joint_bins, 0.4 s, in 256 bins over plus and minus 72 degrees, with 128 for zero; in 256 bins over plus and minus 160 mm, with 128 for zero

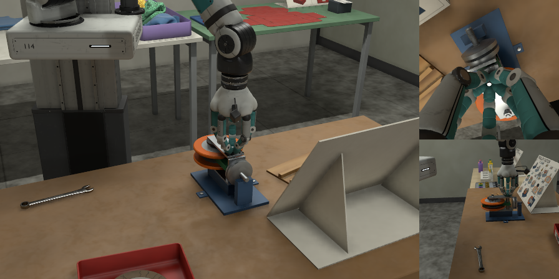R joints -54 46 93 0 40 -160, 404 468 130, 1 0 -100, -83 -55 -1, 9, tips 0 -13 146, 12 -3 147, 7 10 147, -7 10 147, -12 -3 147. Torso joints 861. Camera 1439 381 664, -89 3 -45, 3 100 1

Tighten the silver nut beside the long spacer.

128 128 128 128 128 148 0 128 128 128 128 128 128 128 128 128 128 128 128 128 128 128 128
